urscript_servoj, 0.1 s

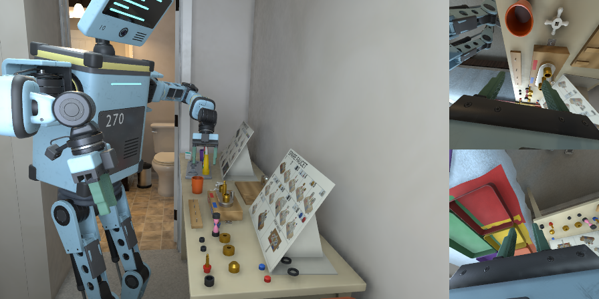R joints 97 93 -91 126 -95 74 -166, 345 -424 1046, 24 9 -97, -34 94 0, 33. L joints 77 84 -91 135 84 -50 -26, 292 268 966, 13 -45 -88, 96 29 0, 76. Torso joints 516. Base. Camera 761 -937 1317, -29 93 -22, 95 31 4
servoj([1.6985, 1.6176, -1.5957, 2.1970, -1.6505, 1.2846, -2.9036]) # right
rq_move(178) # right
servoj([1.3394, 1.4745, -1.5966, 2.3607, 1.4718, -0.8741, -0.4551]) # left
rq_move(78) # left
set_torso([0.516])
set_base([0.000, 0.000, 0.0000])

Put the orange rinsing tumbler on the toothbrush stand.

servoj([1.2469, 1.5796, -1.6561, 2.3561, 1.3947, -0.7205, -0.4554]) # left
set_base([0.000, 0.000, 0.0001])
